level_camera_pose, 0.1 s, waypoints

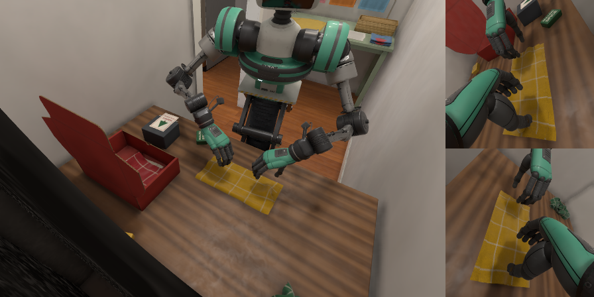R 16 616 584, 4 100 -5, 71 -6 -70, 54, tips 15 12 124, 21 81 125, 4 81 125, -13 82 122, -28 83 109. L 183 614 508, -7 100 0, 99 7 -15, 54, tips 15 -12 124, 21 -81 126, 4 -81 125, -13 -82 122, -28 -84 109. Base. Camera 694, 3 70 71, 100 -4 0
R504654396504600495571494430054t500500500i500500500m500500500r500500500l500500500 L546654377493600500599507485054t500500500i500500500m500500500r500500500l500500500 B500500500

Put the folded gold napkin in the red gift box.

R504656383505600495571493430055 L540656381495600500597505474055t500501500i500499500r500501500
